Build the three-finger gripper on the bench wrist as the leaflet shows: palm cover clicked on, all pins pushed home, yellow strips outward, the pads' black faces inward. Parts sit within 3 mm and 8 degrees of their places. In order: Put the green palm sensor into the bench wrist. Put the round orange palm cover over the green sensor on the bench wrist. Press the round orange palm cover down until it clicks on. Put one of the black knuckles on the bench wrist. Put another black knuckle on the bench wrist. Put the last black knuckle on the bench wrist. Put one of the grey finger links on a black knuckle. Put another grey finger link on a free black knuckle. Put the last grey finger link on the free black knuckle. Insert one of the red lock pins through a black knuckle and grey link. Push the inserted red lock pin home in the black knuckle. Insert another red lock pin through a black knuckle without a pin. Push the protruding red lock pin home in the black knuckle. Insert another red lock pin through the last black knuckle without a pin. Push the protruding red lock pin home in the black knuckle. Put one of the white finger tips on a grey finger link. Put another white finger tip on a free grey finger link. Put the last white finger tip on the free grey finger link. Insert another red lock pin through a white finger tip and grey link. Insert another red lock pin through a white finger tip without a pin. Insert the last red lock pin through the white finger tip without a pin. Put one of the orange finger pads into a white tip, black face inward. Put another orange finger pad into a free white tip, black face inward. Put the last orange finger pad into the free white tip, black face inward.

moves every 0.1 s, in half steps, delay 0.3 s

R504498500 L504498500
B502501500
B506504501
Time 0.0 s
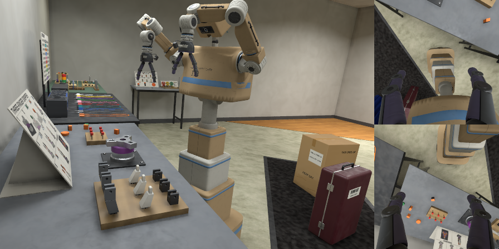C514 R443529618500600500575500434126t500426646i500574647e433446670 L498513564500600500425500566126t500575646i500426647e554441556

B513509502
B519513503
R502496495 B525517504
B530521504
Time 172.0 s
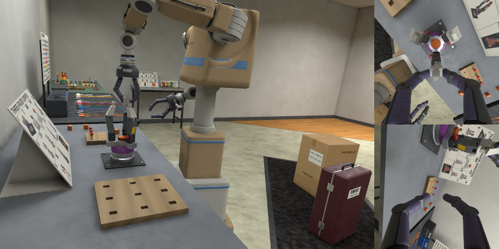C514 R462566560419543460473412460025t500479646i500521646e542526637 L441544508500600500401500511018t500517645i500482645e465451465

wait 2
L504498499
L505500496
hold
L504498499
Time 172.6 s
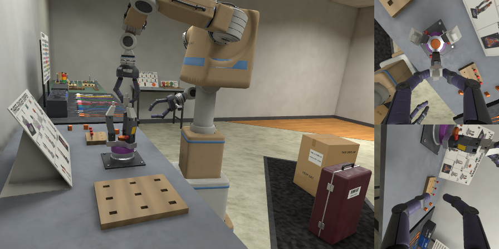C514 R462566560419543460473412460025t500479646i500521646e542526637 L441544508500600500401500511018t500517645i500482645e465451465

hold
hold
hold
hold
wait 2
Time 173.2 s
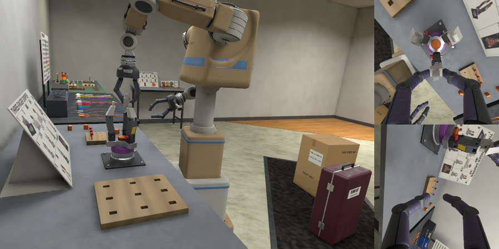C514 R462566560419543460473412460025t500479646i500521646e542526637 L441545507500600500401500510018t500517645i500482645e465452464

hold
L503500501497498499500
L502506506495498498500
L501508504
L503506501
L502508499
L502508499
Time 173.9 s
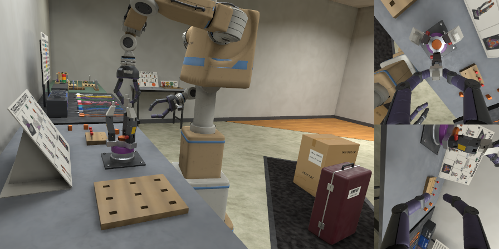C514 R462566560419543460473412460025t500479646i500521646e542526637 L441546508501600498400501510018t500517645i500482645e465452467

L504504499
L504500499
hold
hold
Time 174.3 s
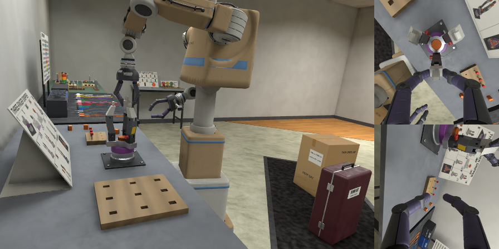C514 R462566560419543460473412460025t500479646i500521646e542526637 L441548508501600498400501510018t500517645i500482645e465454467

hold
L504504499501500502500
L504510499
L504512499
L502512499
L502510499
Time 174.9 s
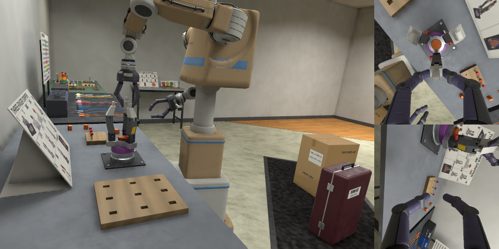C514 R462566560419543460473412460025t500479646i500521646e542526637 L441549508500600498400500510018t500517645i500482645e464454467

L504506499
L504502499
hold
hold
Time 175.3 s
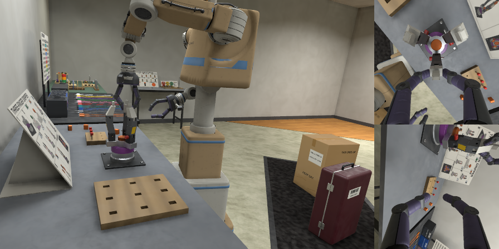C514 R462566560419543460473412460025t500479646i500521646e542526637 L441552508500600498400500510018t500517645i500482645e464456467

Lt500486494i500521491
Lt500501500i500501500
L502498499t500502500i500498500
Lt500504500i500496500
Lt500510500i500490500
Lt500511501i500488501
Li500492501
